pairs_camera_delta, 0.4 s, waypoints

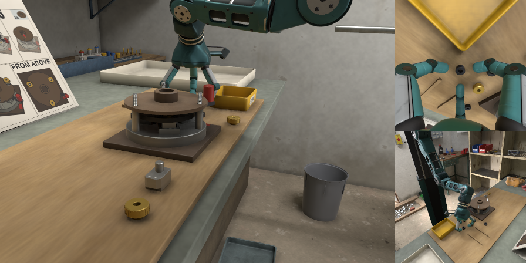R -17 -72 825, -2 94 33, -10 33 -94, 52, tips 0 -33 138, 30 17 139, -30 17 139. Base. Camera 237, 2 -94 -34

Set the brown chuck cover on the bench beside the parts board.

position x=+0 y=-52 z=-31 rotation rx=+0.1 ry=-2.3 rz=-0.8 grip=-1 thumb thumb_x=+0 thumb_y=+0 thumb_z=+0 index index_x=+0 index_y=+0 index_z=+0 middle middle_x=+1 middle_y=+0 middle_z=+0 | base forward=+0 left=+0 turn_left=+0.0
